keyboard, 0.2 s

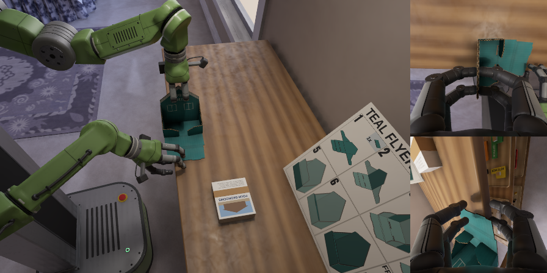R -84 655 421, 65 74 17, -75 66 2, 40, tips 19 -28 146, 18 28 146, -18 28 146, -18 -28 146. L -76 542 602, 0 100 3, 15 3 -99, 0, tips 19 6 129, 18 -9 129, -18 -9 129, -18 6 127. Base. Camera 1406, 1 78 63, 100 -1 0

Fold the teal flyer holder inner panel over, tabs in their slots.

R> a1 r13 s1 i3 e1 j1
